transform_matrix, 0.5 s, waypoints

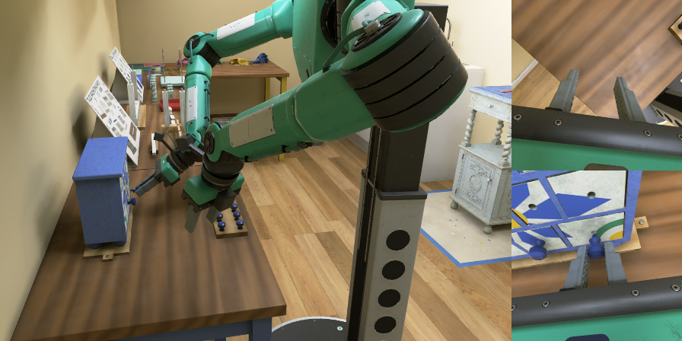R 586 -107 70, 81 11 -58, 14 -99 0, 20. L 390 297 185, 29 -31 -90, -74 -68 0, 46. Base. Camera 343 1092 625, -7 -92 -39, -100 7 1
right matrix: 0.576 0.138 0.805 0.586 0.077 -0.990 0.115 -0.107 0.814 -0.004 -0.581 0.070; gripper: 0.020
left matrix: 0.612 -0.736 0.289 0.390 -0.666 -0.677 -0.313 0.297 0.426 -0.001 -0.905 0.185; gripper: 0.046
base: 0.000 0.000 0.000

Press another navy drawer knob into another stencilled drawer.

right matrix: 0.577 0.137 0.805 0.592 0.077 -0.991 0.114 -0.105 0.813 -0.004 -0.582 0.070; gripper: 0.010
left matrix: 0.612 -0.736 0.289 0.390 -0.667 -0.677 -0.312 0.297 0.425 -0.001 -0.905 0.185
base: 0.000 0.000 -0.001
